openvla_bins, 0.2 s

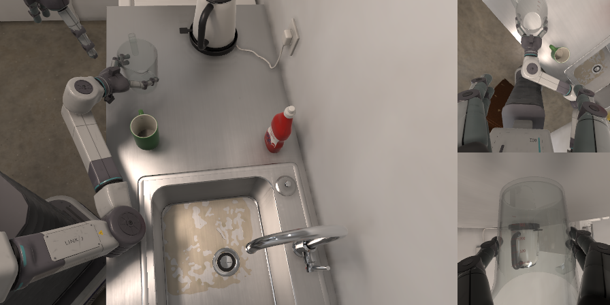R -287 -266 1032, 47 -48 74, -80 -58 14, 103, tips 0 -60 146, 12 59 147, -12 61 147. L -343 -253 672, -12 39 91, 80 59 -15, 126, tips 0 75 145, 12 -74 147, -12 -74 147. Camera 945, 12 -39 -91

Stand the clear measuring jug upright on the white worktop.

128 128 128 128 128 128 181 128 112 128 128 143 128 128 144 128 128 128 128 128 128 128 255 128 128 128 128 128 128 128 128 128
